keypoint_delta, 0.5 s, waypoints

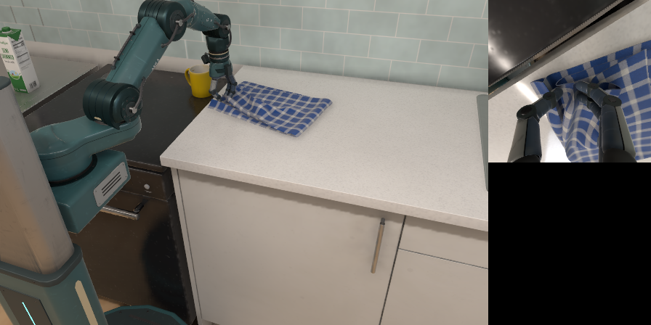R -90 616 1218, 3 100 4, 74 -5 67, 18, tips 0 -16 122, 10 15 123, -10 16 123. Camera 699, -2 58 81, 100 4 0

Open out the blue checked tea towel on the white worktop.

R500501500507500507492501494t500505500i500495500m500495500
